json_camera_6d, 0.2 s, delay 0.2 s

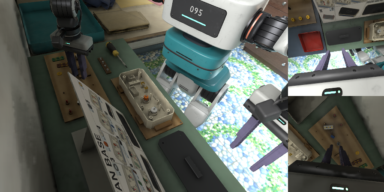R -250 -85 735, -8 67 74, -96 -26 13, 27. L 237 135 439, -9 67 74, -47 -68 56, 50. Base. Camera 583, 9 -67 -74
{"right": {"position": [-0.250, -0.085, 0.735], "rotation": [-0.282, 0.697, -0.659, -0.956, -0.263, 0.132], "gripper": 0.027}, "left": {"position": [0.237, 0.135, 0.439], "rotation": [-0.876, 0.299, -0.377, -0.473, -0.681, 0.559], "gripper": 0.050}, "base": [0.000, 0.000, 0.000]}

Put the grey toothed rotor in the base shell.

{"right": {"position": [-0.264, -0.065, 0.761], "rotation": [-0.273, 0.698, -0.662, -0.958, -0.261, 0.119], "gripper": 0.027}, "left": {"position": [0.237, 0.135, 0.439], "rotation": [-0.876, 0.300, -0.377, -0.473, -0.681, 0.559], "gripper": 0.050}, "base": [0.000, 0.000, 0.000]}
